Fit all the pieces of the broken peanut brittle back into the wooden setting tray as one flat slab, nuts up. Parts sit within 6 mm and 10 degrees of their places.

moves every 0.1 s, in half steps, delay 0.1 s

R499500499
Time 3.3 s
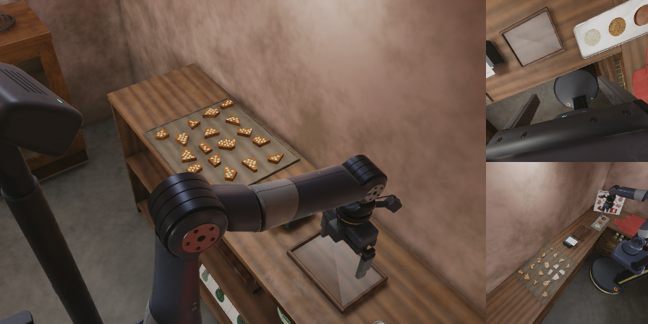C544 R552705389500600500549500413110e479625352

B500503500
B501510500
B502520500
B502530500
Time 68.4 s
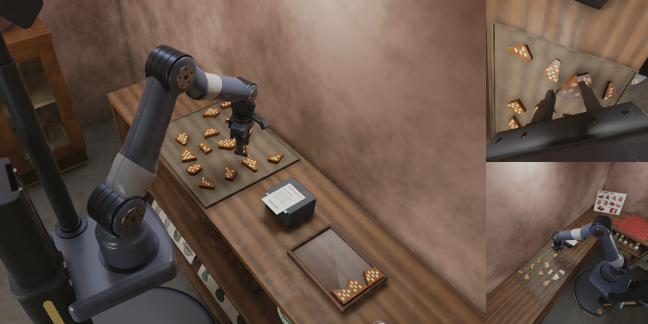C544 R499754526499600500462500408046e456643474

R542498439500534500500
R540498440500534500500
R540498440500536500500
R540500443500536500500
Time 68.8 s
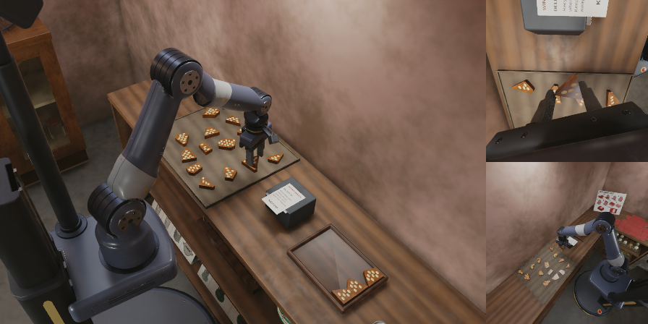C544 R509754513500600500438500421046e461642468

R543500440499536499500
R543502440499534499500
R544500439500534500500
R546498440500534500500
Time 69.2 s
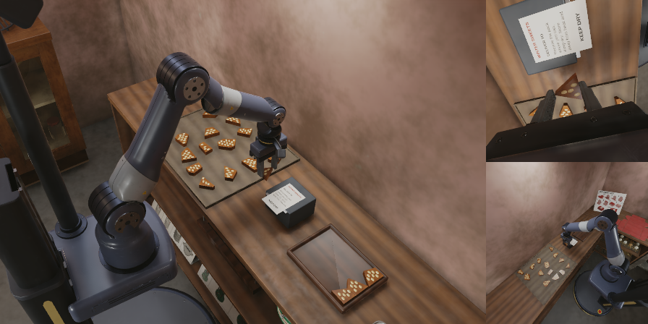C544 R518754500500600500419500441046e465642462

R546496440499536499500
R544498439499536499500
R542498439500534500500
R543498440500534500500
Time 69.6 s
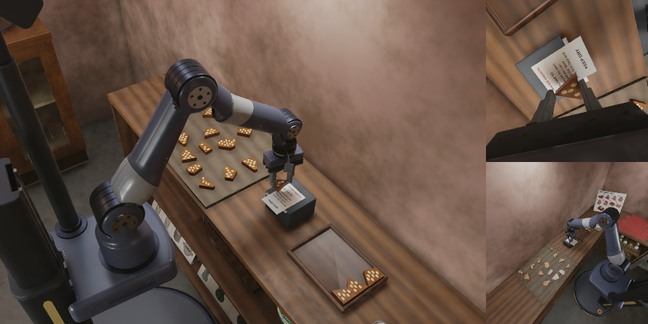C544 R528754487500600500406500465046e470643456

R544498441500534500500
R543498440499536499500
R544500439499536499500
R544502439500534500500
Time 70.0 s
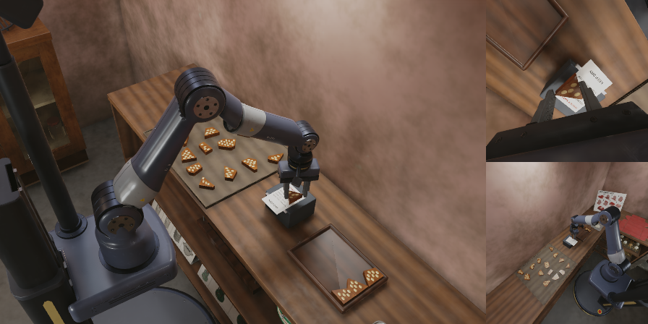C544 R538754474500600500400500492046e475644450

R547500436500536500500
R547496436499536499500
R547496436499534499500
R547498436500534500500
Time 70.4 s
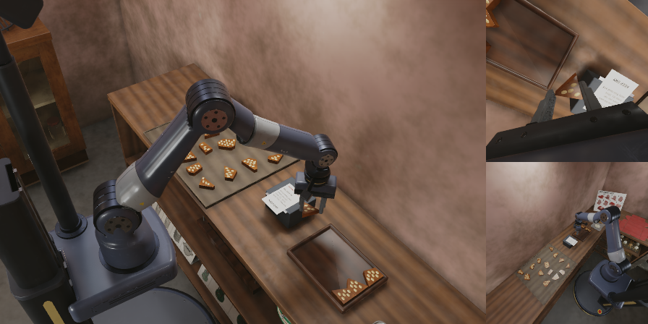C544 R549754460500600500402500519046e481648444

R549498435500536500500
R548498430499536499500
R549502426499534499500
R551504425501534499500
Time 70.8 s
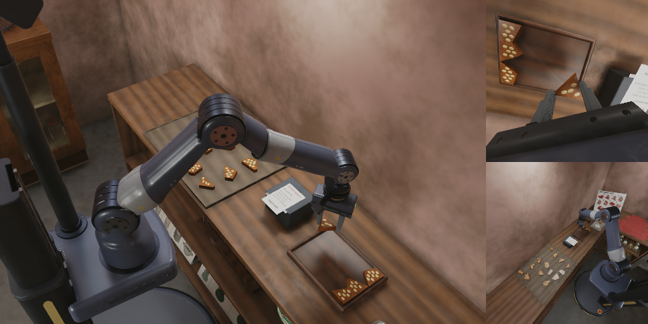C544 R560754445499600500411500545046e487653438

R555510429500534500500
R559512437499534499500
R553516442499532499500
R543520443499528499500
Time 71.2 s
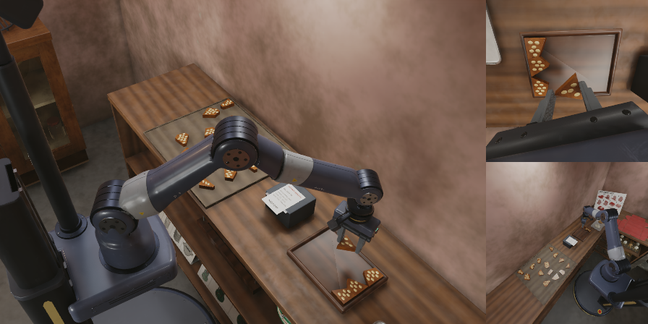C544 R572756430499600500425500567046e495663430

R531528451499522499500
R525534462500518500500
R514536477501514499500
R503534489500510497500
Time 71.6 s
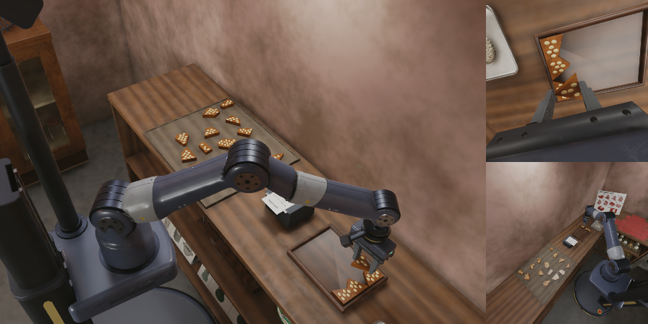C544 R580762419499600500439500579046e502674425

R499524496499506499500
R497518500
R499514501
R497514500
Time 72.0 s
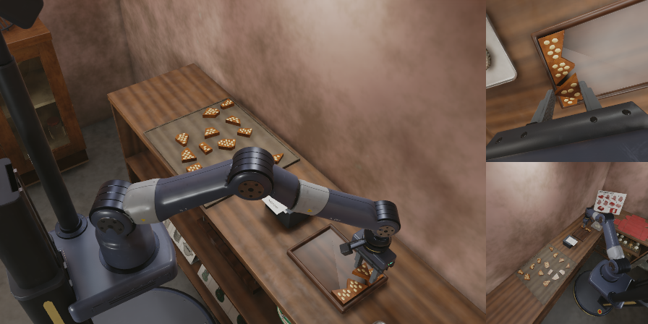C544 R581769418500600500443500582046e503678424

R497510500
R499506499
R499502499
R499502499
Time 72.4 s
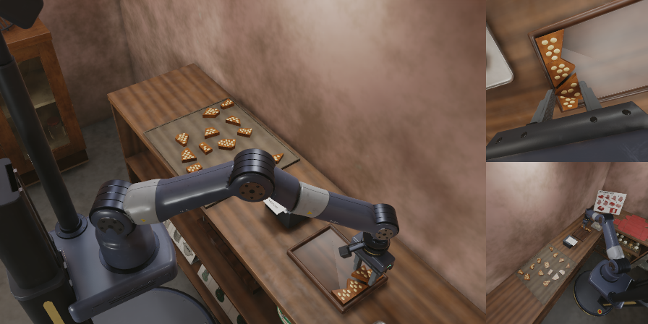C544 R581771418500600500443500582046e504679424

hold
hold
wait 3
R497498503
hold
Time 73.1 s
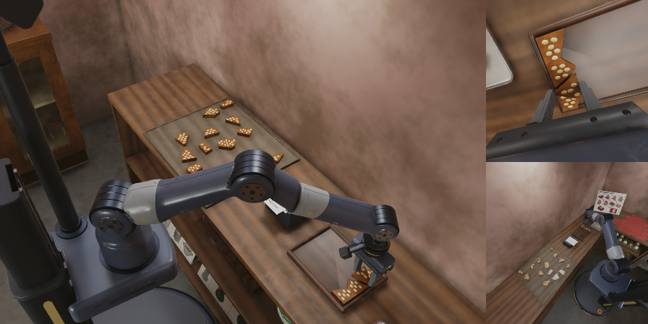C544 R581772418500600500443500582046e504679424

R496496501
hold
hold
R497500500
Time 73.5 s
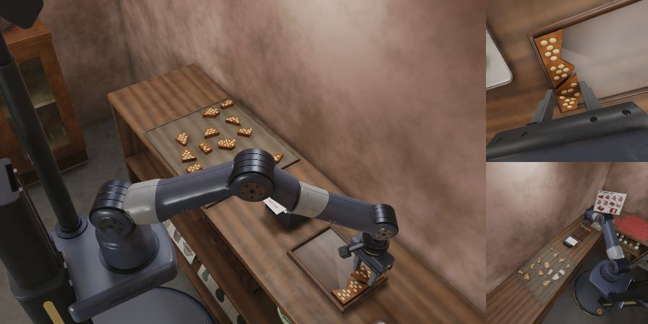C544 R581772418500600500443500582046e504679424

R496502501
R496502501
R496500501
R496502501
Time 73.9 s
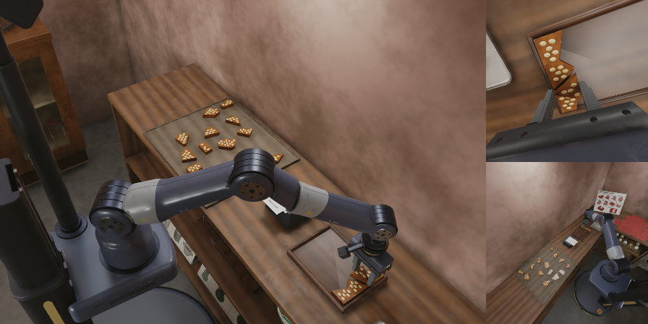C544 R581772418500600500443500582046e504679424

R497506500
R497508500
R499508499
R499506499
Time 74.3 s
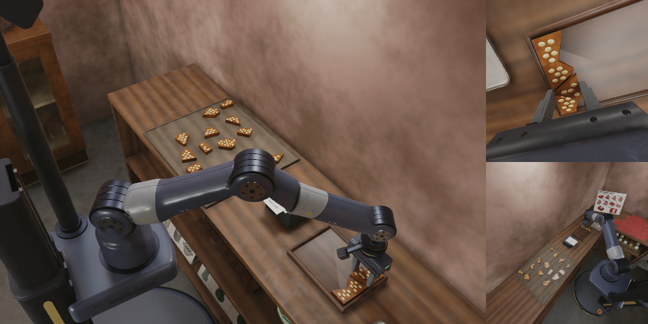C544 R580774418500600500443500582046e504679424

R499504499
R499502499
R497502497
R497500497
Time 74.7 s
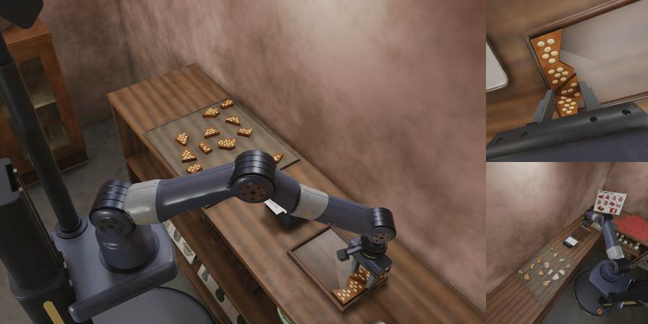C544 R580775418500600500443500582046e504680424

R497498497
hold
hold
hold
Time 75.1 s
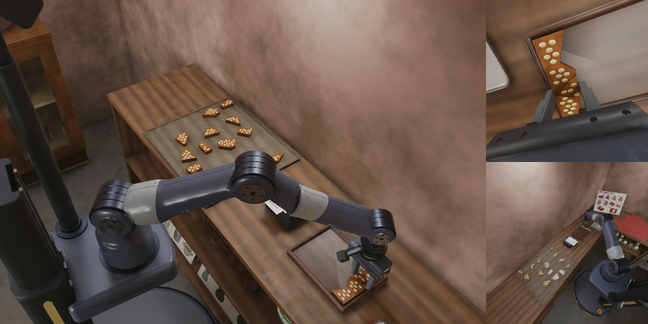C544 R580775418500600500443500582046e504680424

R500498497
R500500494
R497500494
R497498497
hold
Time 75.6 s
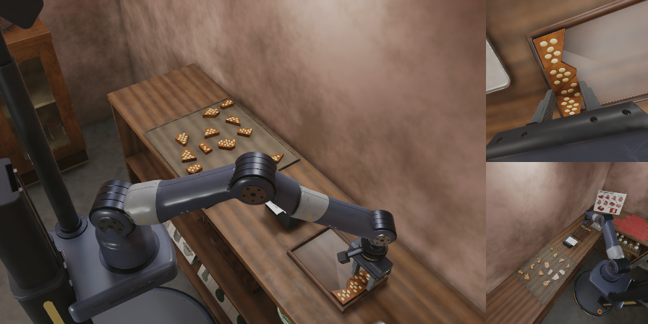C544 R580776417500600500443500582046e504680423

hold
R499498499500500500515
R499498499500500500509
hold
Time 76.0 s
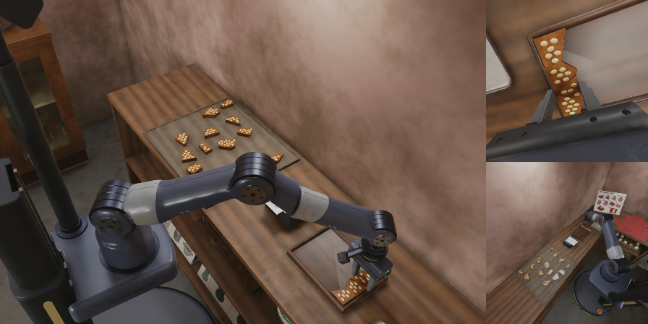C544 R581776416500600500443500582051e504681423

hold
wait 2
R497494500
R497488500
R499478501
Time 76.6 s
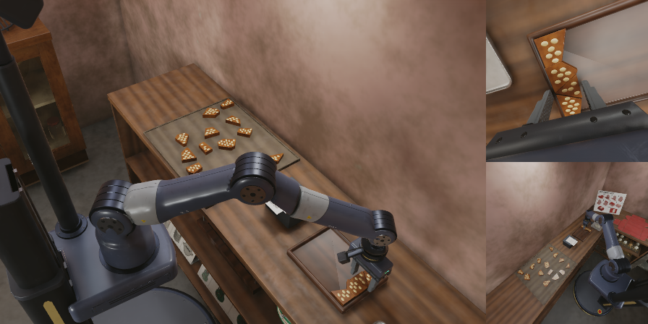C544 R580775416500600500443500582055e504680423

R497470503
R495460507500496500500
R491452511500492500500
R482452525500488500500
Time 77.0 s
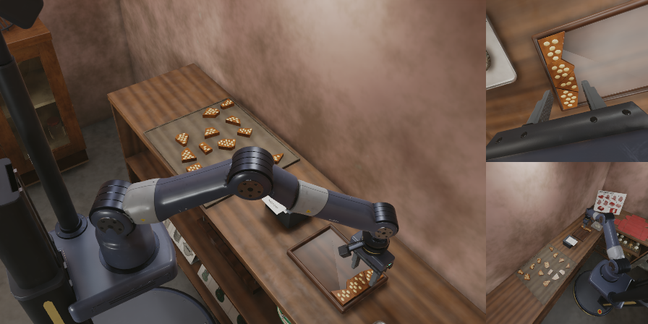C544 R580768418500600500441500581055e503677424

R472454538500484500500
R460460554500478500500
R451468568500474500500
R448480579500472500500
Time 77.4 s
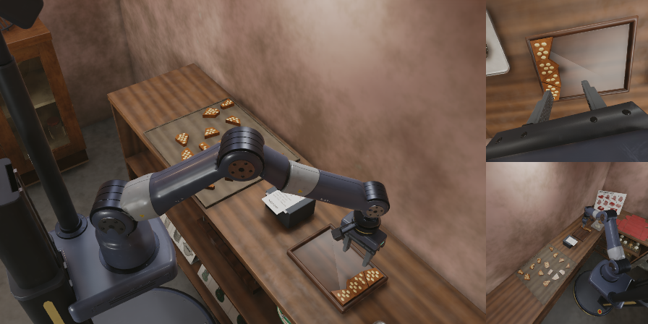C544 R573759427500600500430500572055e497666428

R449488584501470501500
R450492585501466501500
R452494584500466500500
R450498585500466500500
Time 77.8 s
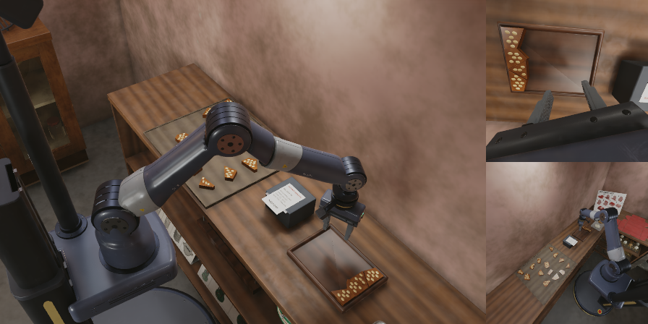C544 R562757446500600500415500553055e490657437

R450500582501464501500
R450498579501464501500
R449494578500464500500
R446494578501464499500
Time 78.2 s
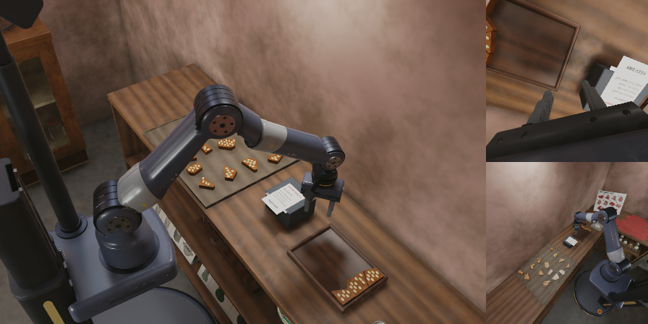C544 R552756465500600499404500527055e484652446

R446494578503466500500
R446496578501466501500
R448496576500464500500
R447498572500464500500
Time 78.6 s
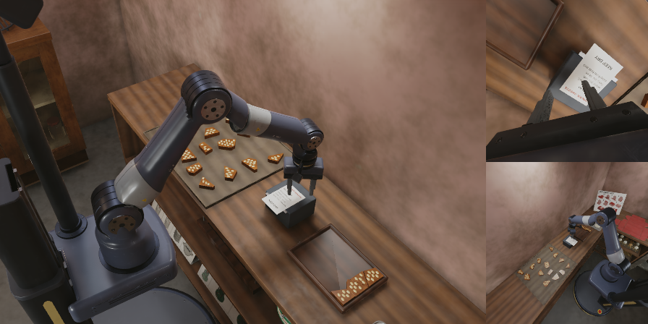C544 R540756482500600500400500500055e477648454

R446498575501464501500
R448500579501464501500
R449502584500464500500
R450506582500466500500
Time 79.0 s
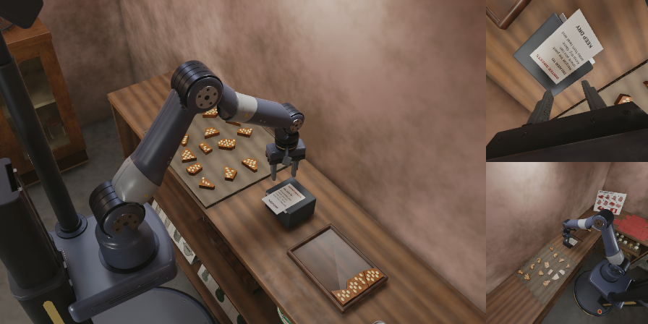C544 R528756500500600500404500472055e472646462

R452506584501468501500
R449508584501468501500
R446512581500468500500
R451514574501472499500
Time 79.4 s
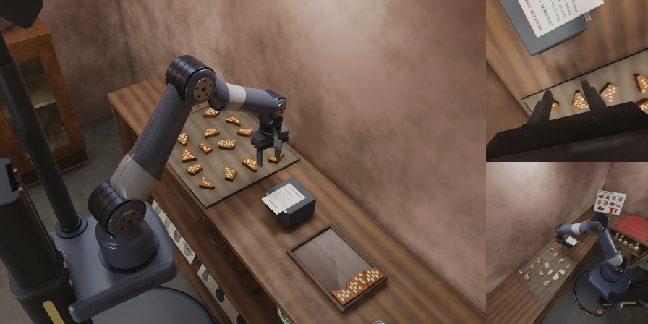C544 R517758519500600499414500449055e467648472

R458518561503476500500
R465524550501480501500
R471528542500482500500
R480532529500486500500
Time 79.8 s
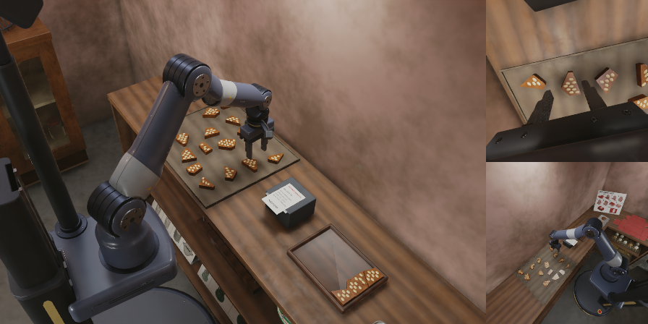C544 R508763532500600499425499434055e464652480

R488534516503490500500
R494530503503494500500
R497522497
R499516496
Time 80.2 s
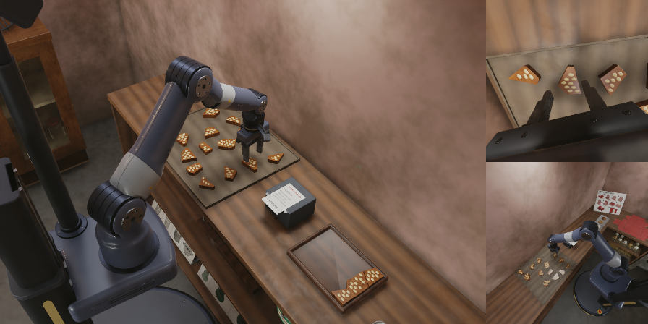C544 R506770535500600500429500429055e465657485

R500512497500500500500
R499508496
R499506496
R499504496
